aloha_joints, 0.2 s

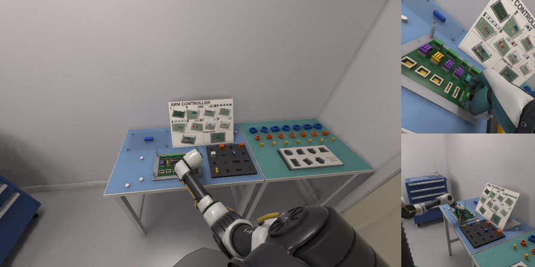R joints 18 7 74 -13 -59 33, 542 -330 38, 1 1 -100, 87 -50 1, 11, tips 16 28 124, 15 64 125, 6 44 63, -10 42 56, -22 42 51. Torso joints 390. Base. Head -36 40. Camera 67 -53 761, 61 -45 -65, -59 -81 1
[0.315, 0.116, 1.292, -0.220, -1.021, 0.584, 0.12, 0.016, 0.028, 0.124, 0.015, 0.064, 0.125, 0.006, 0.044, 0.063, -0.010, 0.042, 0.056, -0.022, 0.042, 0.051, 0.390, 0.000, 0.000, 0.000, -0.627, 0.697]

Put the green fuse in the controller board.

[0.317, 0.115, 1.286, -0.221, -1.021, 0.584, 0.00, 0.016, 0.037, 0.122, 0.017, 0.056, 0.122, 0.006, 0.045, 0.063, -0.010, 0.043, 0.056, -0.021, 0.041, 0.052, 0.390, 0.000, 0.000, 0.000, -0.626, 0.697]
